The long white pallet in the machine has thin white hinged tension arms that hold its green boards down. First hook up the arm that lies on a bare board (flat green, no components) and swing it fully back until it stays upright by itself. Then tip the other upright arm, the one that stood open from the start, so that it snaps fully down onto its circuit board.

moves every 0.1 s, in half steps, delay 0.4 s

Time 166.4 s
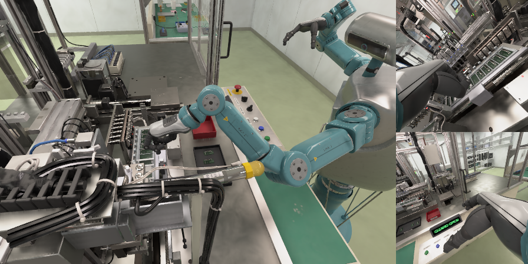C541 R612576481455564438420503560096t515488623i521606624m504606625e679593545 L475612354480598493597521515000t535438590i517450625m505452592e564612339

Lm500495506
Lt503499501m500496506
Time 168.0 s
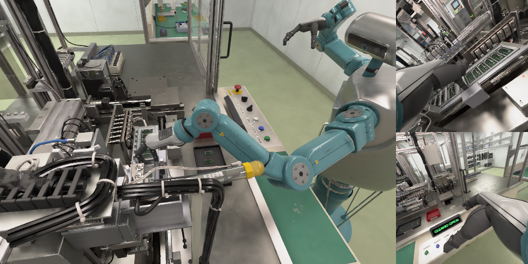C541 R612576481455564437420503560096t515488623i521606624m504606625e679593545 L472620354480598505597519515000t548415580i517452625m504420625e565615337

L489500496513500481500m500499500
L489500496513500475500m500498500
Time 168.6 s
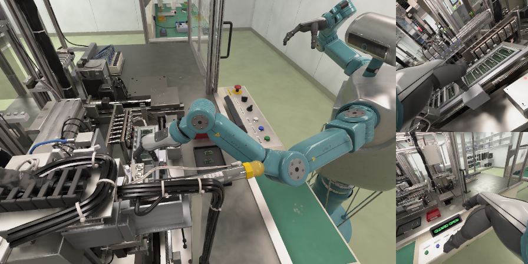C541 R613576481455564438420503560096t515488623i521606624m504606625e679593545 L471620353486599509598512516000t548415580i518456623m504421625e562613342

L500494500497498508500m499494503
L502490499490498519500
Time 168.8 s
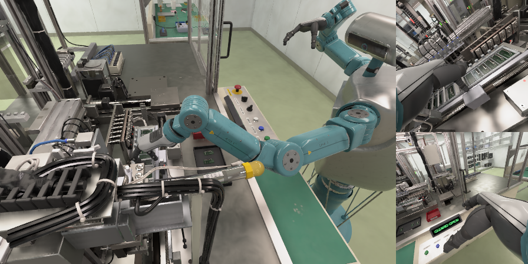C541 R612576481455564438420503560096t515488623i521606624m504606625e679593545 L470619353495599514599503516000t548415580i518457623m504421625e559608347

L500484500487498527500m500501500
L498480501486498530500m501505498
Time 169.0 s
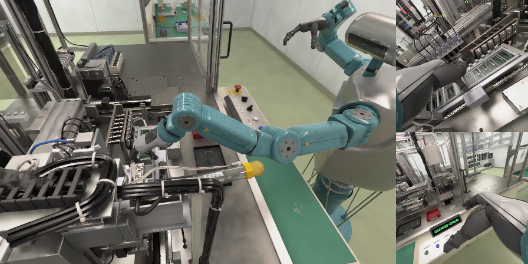C541 R613576481455564438420503560096t515488623i521606624m504606625e679593545 L470618353502598518599495516000t548415580i518457623m504420625e557600353

L496478501488498532500
L492478499486498533500
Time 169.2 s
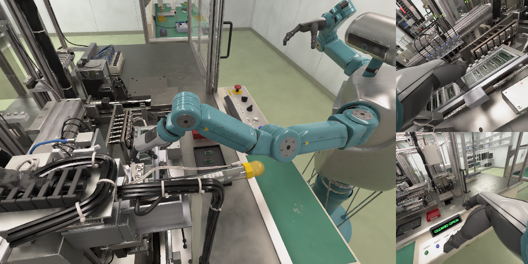C541 R612576481455564438420503560096t515488623i521606624m504606625e679593545 L470618353500598518599497517000t548415580i518457623m504416627e558603351

L489480499486498533500e524514461
L487482500488498532500t499500500
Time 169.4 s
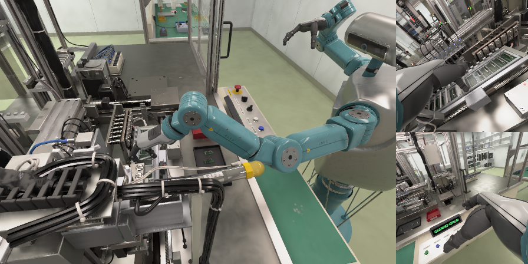C541 R612576481455564437420503560096t515488623i521606624m504606625e679593545 L470616353490599513598508517000t548415580i518456623m503415627e560608347

L484484500486498530500t499500499
L480488499488498529500
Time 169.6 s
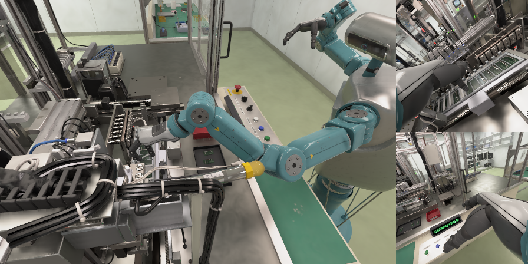C541 R612576481455564437420503560096t515488623i521606624m504606625e679593545 L469614353479597508596520517000t548415580i518455624m504419626e562612342

L477490498488498526500
L479494497491498521500t501500501
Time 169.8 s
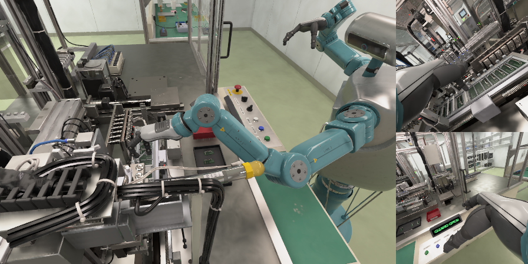C541 R612576481455564437420503560096t515488623i521606624m504606625e679593545 L467611353467594502593532517000t548415580i517453624m504419625e564614338

L483496499493500514500
L486500499497500508500
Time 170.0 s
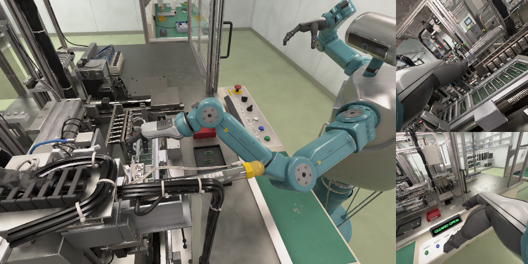C541 R612576480455564438420503560096t515488623i521606624m504606625e679593545 L465609353456590498589543516000t547415580i517452624m504419625e566615335

L492500499
L500498500
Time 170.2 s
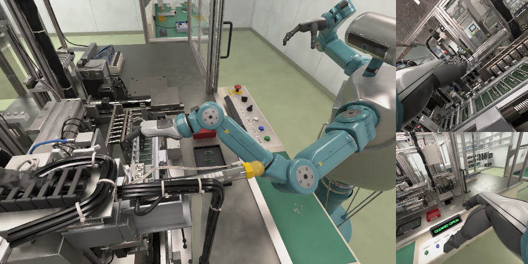C541 R612576481455564438420503560096t515488623i521606624m504606625e679593545 L463608352448585493584553514000t547415579i517452624m504419625e567616334

L508492501
L508486501
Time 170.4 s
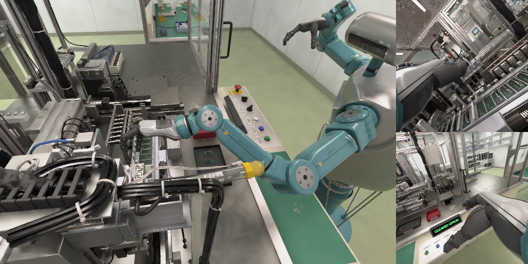C541 R612576481455564438420503560096t515488623i521606624m504606625e679593545 L461607352443582491581557513000t548415580i517454624m504419625e567616334

L504484502
L501490502
